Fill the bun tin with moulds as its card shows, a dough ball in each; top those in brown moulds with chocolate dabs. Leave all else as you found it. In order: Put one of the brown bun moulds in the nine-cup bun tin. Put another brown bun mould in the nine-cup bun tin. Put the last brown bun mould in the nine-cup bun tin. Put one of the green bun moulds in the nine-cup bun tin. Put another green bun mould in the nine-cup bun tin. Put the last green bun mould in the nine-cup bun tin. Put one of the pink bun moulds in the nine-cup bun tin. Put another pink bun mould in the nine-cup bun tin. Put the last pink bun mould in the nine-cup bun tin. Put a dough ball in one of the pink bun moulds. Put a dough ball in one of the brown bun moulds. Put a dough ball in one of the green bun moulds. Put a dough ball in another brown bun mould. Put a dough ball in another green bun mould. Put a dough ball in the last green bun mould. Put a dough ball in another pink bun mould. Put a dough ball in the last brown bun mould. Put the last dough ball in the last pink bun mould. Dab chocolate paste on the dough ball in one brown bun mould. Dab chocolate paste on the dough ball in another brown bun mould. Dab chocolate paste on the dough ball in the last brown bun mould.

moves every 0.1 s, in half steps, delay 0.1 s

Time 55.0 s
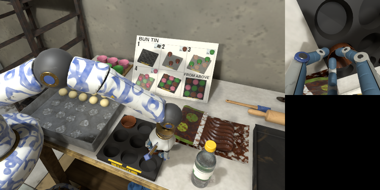C540 R512664364491597521461477589016t500483647i513508647m486508647e448562351

R498454499
R481450524
R461456554
R447474574t500501499
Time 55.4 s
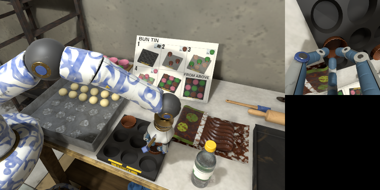C540 R510655367491597521461477589016t500483647i514508647m486508647e445556352

R441492586e468456546
R440500588
R440500588
R437498589
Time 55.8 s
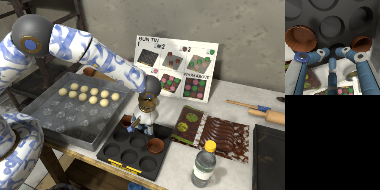C540 R497654386491597521461478590015t500484646i514508647m486508647e438546361

R439498590
R439500590
R440500588
R438500587
